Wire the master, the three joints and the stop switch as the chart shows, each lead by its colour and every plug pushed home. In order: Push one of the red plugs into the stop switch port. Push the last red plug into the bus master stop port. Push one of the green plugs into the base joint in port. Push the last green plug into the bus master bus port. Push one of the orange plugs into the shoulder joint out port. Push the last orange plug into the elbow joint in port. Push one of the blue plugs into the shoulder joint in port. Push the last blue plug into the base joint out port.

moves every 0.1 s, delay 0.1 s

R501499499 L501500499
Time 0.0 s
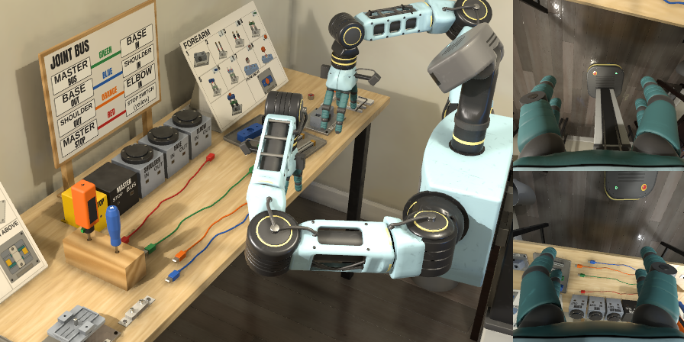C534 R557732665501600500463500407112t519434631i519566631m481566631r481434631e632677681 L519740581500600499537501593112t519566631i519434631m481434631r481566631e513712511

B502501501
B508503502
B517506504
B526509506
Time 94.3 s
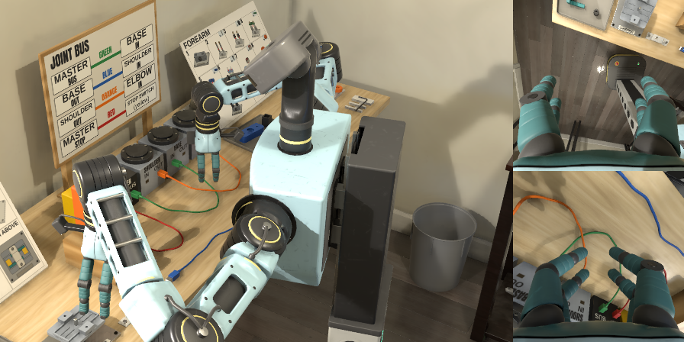C534 R475781669501600501513501401028t518478631i519522631m481522631r481478631e549712691 L443729502500600499525501597112t519566631i519434631m481434631r481566631e480709446

R490505435499477500500
R490504435500477500500e452541494
R490504436500477500500
R490504437500477500500
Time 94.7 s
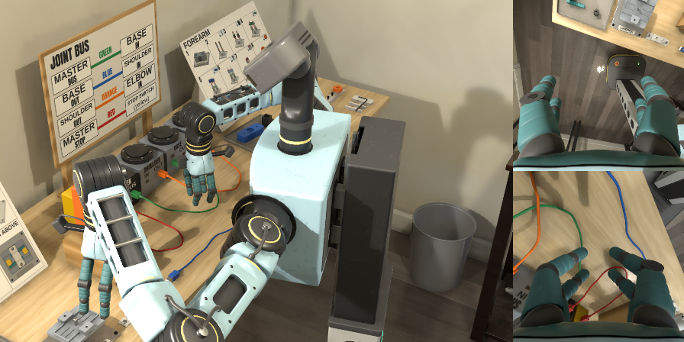C534 R470783643501600501543501410028t518478631i519522631m481522631r481478631e530729690 L443729502500600499525501597112t519566631i519434631m481434631r481566631e480709446

R490505436499477500500
R491505436499477500500
R491505437499477501500
R491505438499478501500
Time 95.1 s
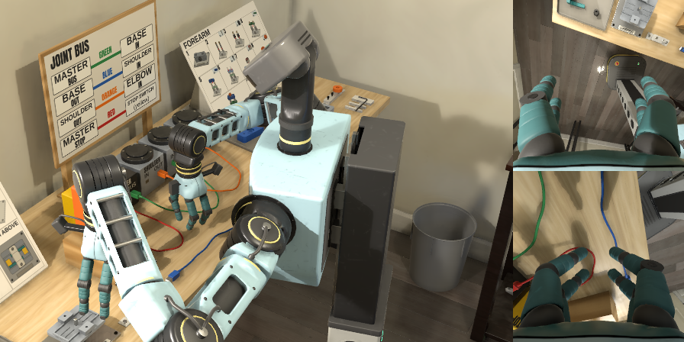C534 R466785621501600501566500425028t518478631i519522631m481522631r481478631e511742681 L443729502500600499525501597112t519566631i519434631m481434631r481566631e480709446

R491504439499479501500e449511463
R493503448500482500500e456502467
R494502460500486500500
R497501476499491500500
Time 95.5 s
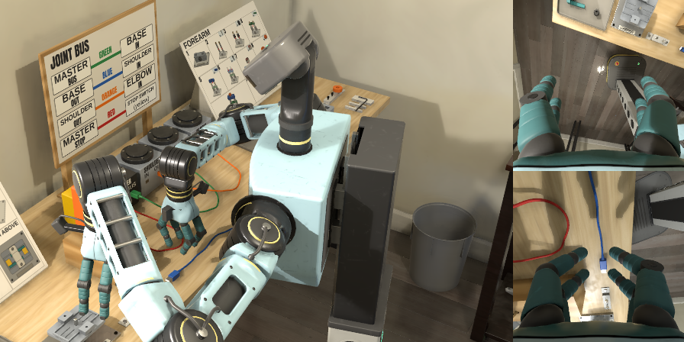C534 R462786603501600502580501441028t518478631i519522631m481522631r481478631e497745672 L443729501500600499525501597112t519566631i519434631m481434631r481566631e480709446

R499501488
R501500497499498501500
hold
hold
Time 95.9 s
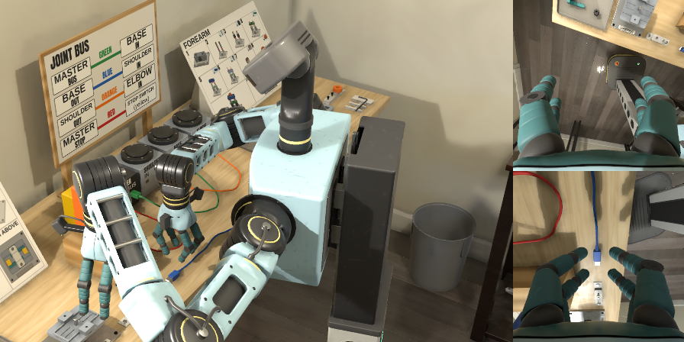C534 R462787598500600501584500446028t518478631i519522631m481522631r481478631e493745667 L443729501500600499525501597112t519566631i519434631m481434631r481566631e480708446

hold
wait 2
R501500502
hold
hold
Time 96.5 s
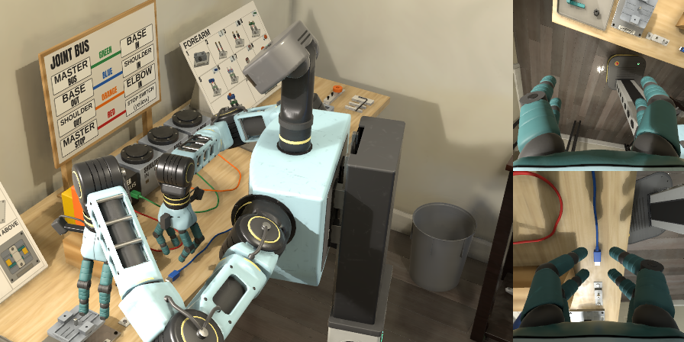C534 R462787599500600501584501446028t518478631i519522631m481522631r481478631e493745668 L443729501500600499525501597112t519566631i519434631m481434631r481566631e480708446

hold
R503499505500501500500
R505498509500502500500
R506498511500503500500
R506499510500503500500
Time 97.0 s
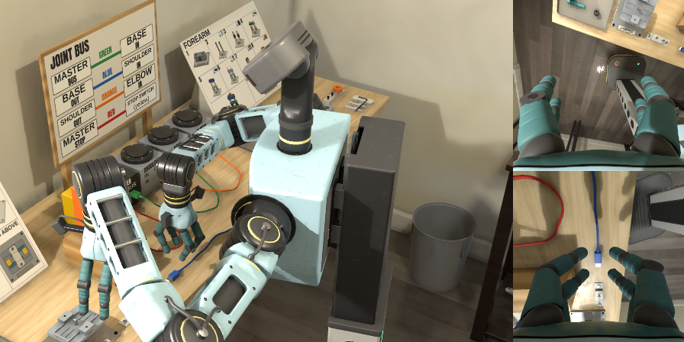C534 R462786600500600501583501444028t518478631i519522631m481522631r481478631e495745670 L443729501500600499525501597112t519566631i519434631m481434631r481566631e480708446

R505499507
hold
hold
hold
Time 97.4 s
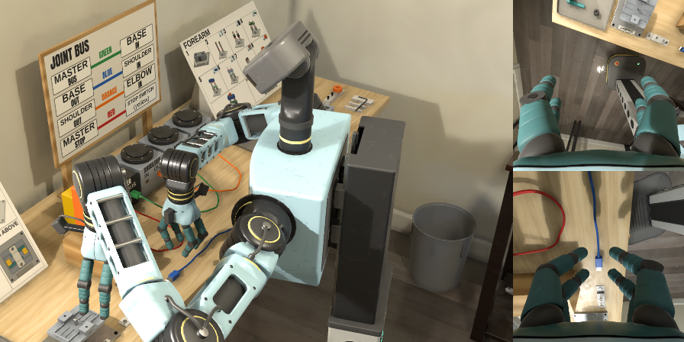C534 R464786602500600501582500443028t518478631i519522631m481522631r481478631e496744671 L443729501500600499525501597112t519566631i519434631m481434631r481566631e480708446

R498508497501500499500
R496517494
R495528492502500498500
R495533492
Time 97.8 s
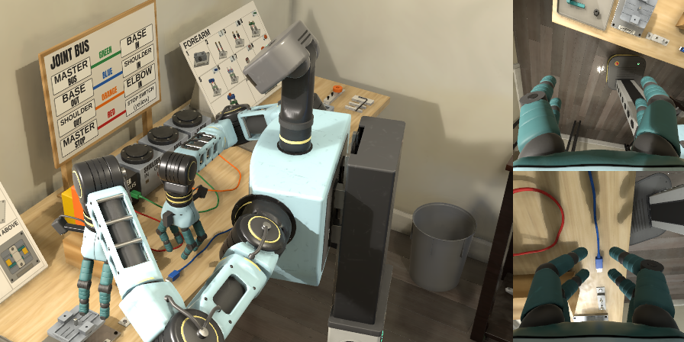C534 R463790601502600502582500443028t518478631i519522631m481522631r481478631e495746669 L443729501500600499525501597112t519566631i519434631m481434631r481566631e480708446

R497533494502499499500
R500528497
R501519500
Rt500505500i500496500m500495500r500505500
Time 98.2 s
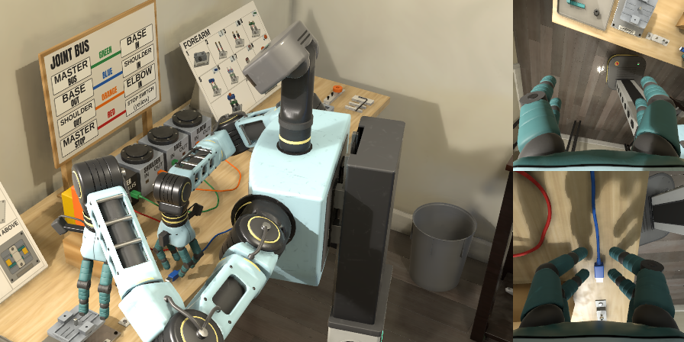C534 R461801599503600504582500443028t518478631i519522631m481522631r481478631e495750666 L443729501500600499525501597112t519566631i519434631m481434631r481566631e480708446

R501503501
Rt500505500i500496500r500505500
Rt500505500i500496500m500495500r500505500
Rt500505500i500496500m500494500r500505500
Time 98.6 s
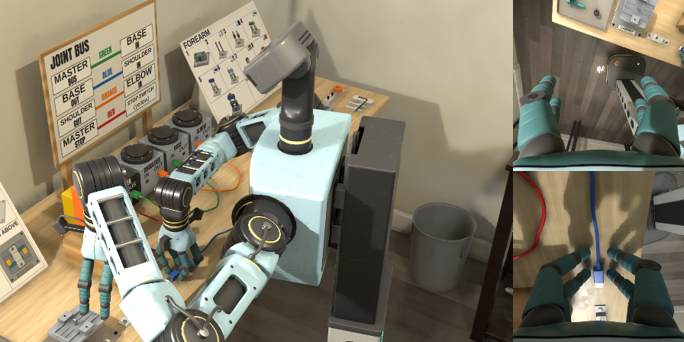C534 R461802599503600504582500443021t518482631i519519631m481520631r481481631e495750666 L443729501500600499525501597112t519566631i519434631m481434631r481566631e480708446

Rt500505500i500496500r500505500
Rt500505500i500496500m500494500r500505500
Rt500505500i500496500m500494500r500506500
Rt500505500i500496501m500494500r500506500
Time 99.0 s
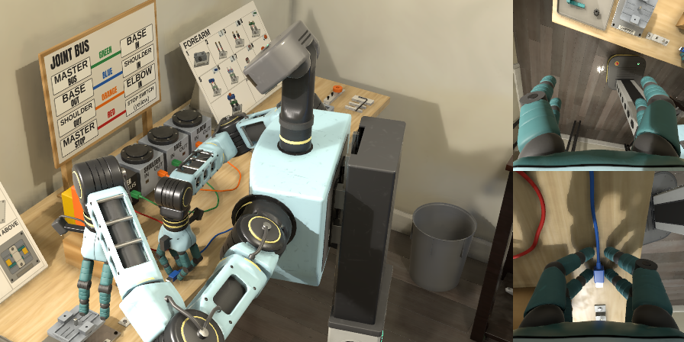C534 R461802599503600504582500443009t518489631i519514631m481516632r481485631e495750666 L443729501500600499525501597112t519566631i519434631m481434631r481566631e480708446

Rt500505500i500496500m500499499r500501499
Rt500505500i500495500r500500499
Rt500505500i500494500
Rt500505500
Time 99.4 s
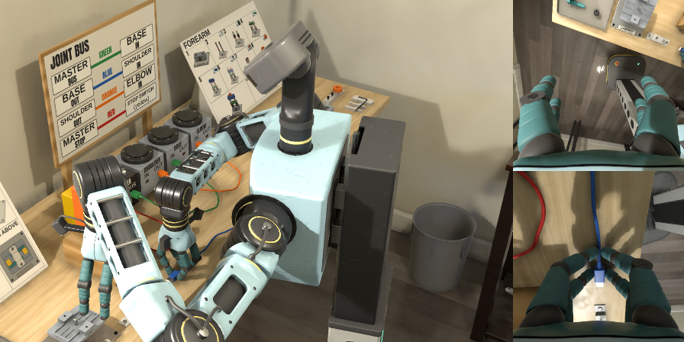C534 R461802599503600504582500443000t518494631i519510631m481516632r481486631e495750666 L443729501500600499525501597112t519566631i519434631m481434631r481566631e480708446

Rt500505500i500494500m500499500
Rt500505499i500493499
Ri500492499m500499500
hold
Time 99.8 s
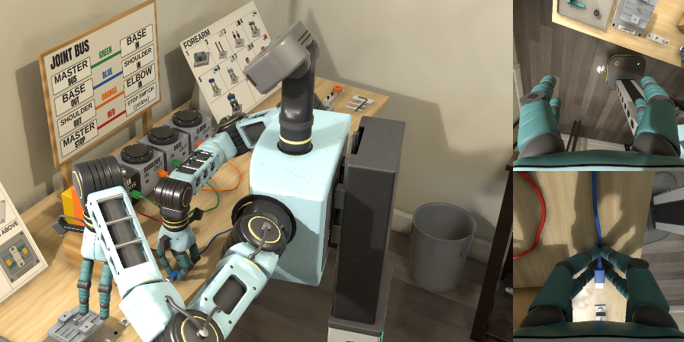C534 R461802599503600504582500443000t518496633i519509633m481517631r481486631e495750666 L443729501500600499525501597112t519566631i519434631m481434631r481566631e480708446

Rt500513493i500482491m500485494r500514494
Rt500522487i500469481m500472486r500527486
Rt500528481i500461470m500464477r500536477
Ri500462471m500465478r500534478
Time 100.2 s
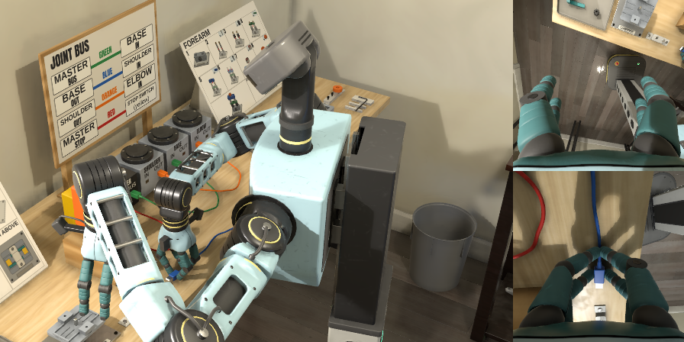C534 R461802599503600504582500443000t518497632i519507632m481514630r481488630e495750666 L443729501500600499525501597112t519566631i519434631m481434631r481566631e480708446

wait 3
R501500502
R501491504499502501500
R500480507499503501500
R500463512498505501500
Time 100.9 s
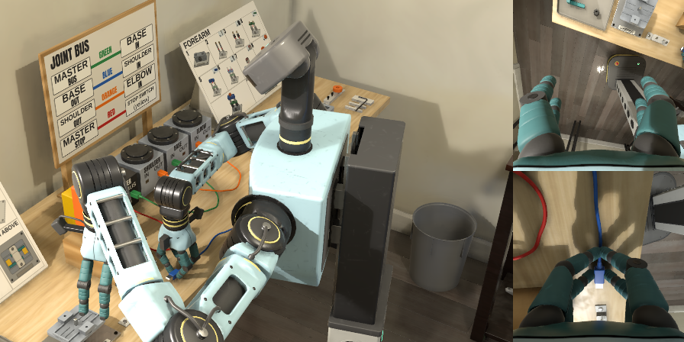C534 R461801600503600504582500442000t518498631i519507632m481514630r481488630e495749666 L443729501500600499525501597112t519566631i519434631m481434631r481566631e480708446

R500452517499508501500
R499448526499513502500e505473523
R498452535499520501500e511468528
R496466544499526501500e521471531
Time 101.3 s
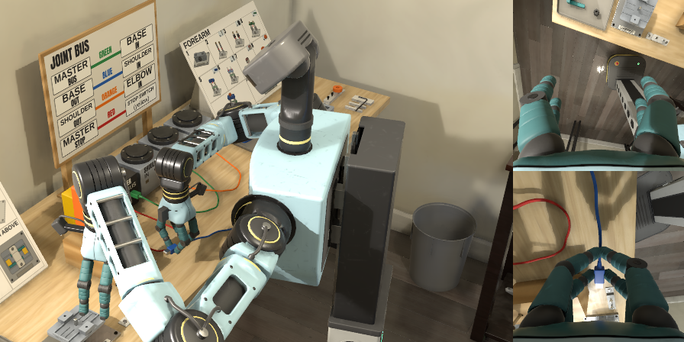C534 R461785606501600502575501433000t518498631i519507632m481514630r481488630e496744672 L443729501500600499525501597112t519566631i519434631m481434631r481566631e480708446

R494480550499531500500
R493492553500533499500
R492498553500534499500
R492501553501534500500
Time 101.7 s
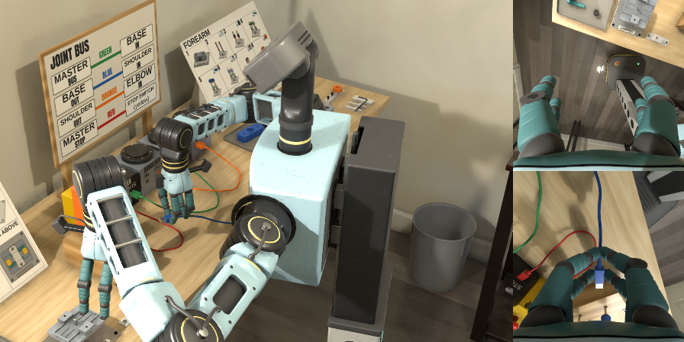C534 R459778624501600500546500411000t518498631i519507632m481514630r481488630e506735682 L443729502500600499525501597112t519566631i519434631m481434631r481566631e480709446

R492502553501534500500
R492502554501534500500
R492501554501534500500
R492501553501534500500
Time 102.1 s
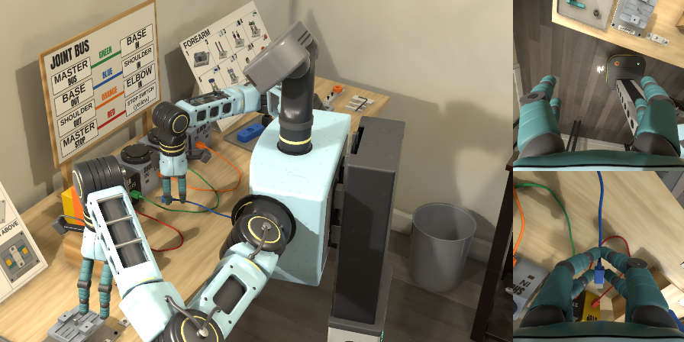C534 R456779645502600500500500400000t518498631i519507632m481514630r481488630e519730688 L443729502500600499525501597112t519566631i519434631m481434631r481566631e480709446

R491502552501533500500
R490506551501533501500
R490512549501531501500
R490521541501524501500
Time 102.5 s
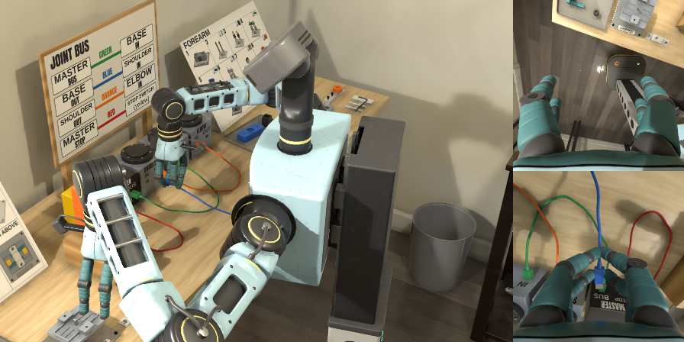C534 R453780662502600500466500406000t518498631i519507632m481514630r481488630e524728690 L443729502500600499525501597112t519566631i519434631m481434631r481566631e480709446

R490528530501516500500
R491531517501508500500
R493528508
R496518503
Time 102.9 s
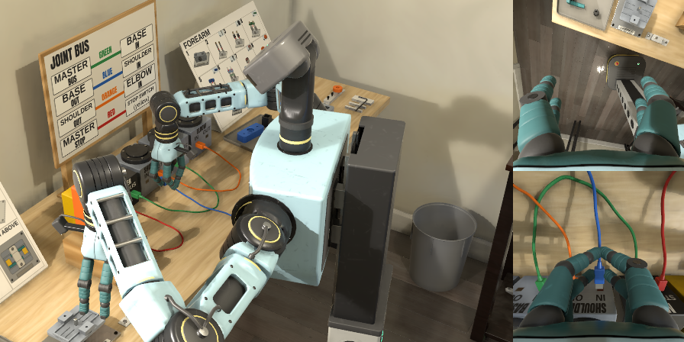C534 R450791672502600500448501415000t518498631i519507632m481514630r481488630e524731689 L443729502500600499525501597112t519566631i519434631m481434631r481566631e480709446

R499508500500500501500
hold
hold
hold
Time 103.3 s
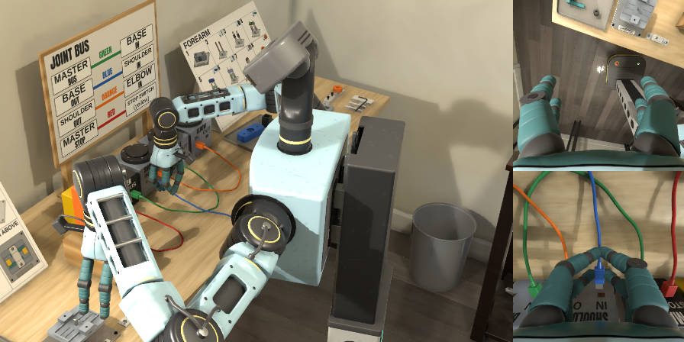C534 R449793672501600500448500415000t518498631i519507632m481514630r481488630e523731689 L443729502500600499525501597112t519566631i519434631m481434631r481566631e480709446

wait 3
R500500499
hold
hold
R501499499
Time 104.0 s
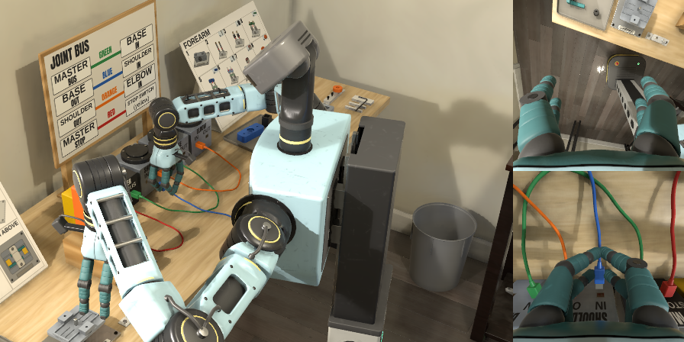C534 R449793672501600500448500415000t518498631i519507632m481514630r481488630e523732689 L443729502500600499525501597112t519566631i519434631m481434631r481566631e480709446

hold
hold
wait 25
R499499501
R497499502499499499500
